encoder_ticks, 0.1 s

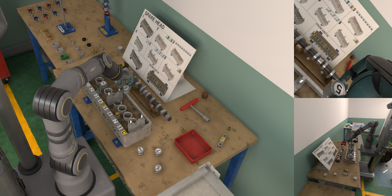R joints -37 -7 2 119 -34 42 59, 402 201 196, 0 0 -100, 100 0 0, 15, tips 14 20 105, 13 57 105, 6 38 53. Torso joints 487. Base. Camera -53 -627 1101, 39 58 -72, 84 -55 2
1632,1970,2068,3407,1665,2527,2718,15,14,20,105,13,57,105,6,38,53,487,0,0,2048

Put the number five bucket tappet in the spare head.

1630,1992,2094,3458,1604,2482,2815,0,15,37,101,15,40,100,6,38,53,487,0,0,2048
